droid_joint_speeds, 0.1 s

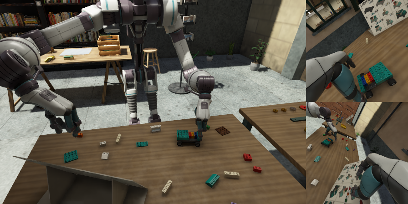R joints 74 55 -61 70 103 -70 -52, 766 -428 319, 0 0 -100, 52 86 0, 26, tips 22 26 153, 22 90 155, 9 54 92. L joints 20 20 -15 104 24 -74 -1, 645 176 88, 0 0 -100, -94 35 0, 75, tips 21 6 153, 21 -124 154, 9 -54 93. Torso joints 568. Base. Camera 1313 -267 723, -83 23 -52, 27 96 -1

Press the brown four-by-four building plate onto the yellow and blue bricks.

[0.00, 0.00, 0.00, 0.00, 0.00, 0.00, 0.00, 0.79, 0.000, 0.000, 0.000, 0.000, 0.000, 0.000, 0.000, 0.000, 0.000, 0.00, 0.00, 0.00, 0.00, 0.00, 0.00, 0.00, 0.30, 0.000, 0.000, 0.000, 0.000, 0.000, 0.000, 0.000, 0.000, 0.000, 0.000, 0.000, 0.000, 0.00]
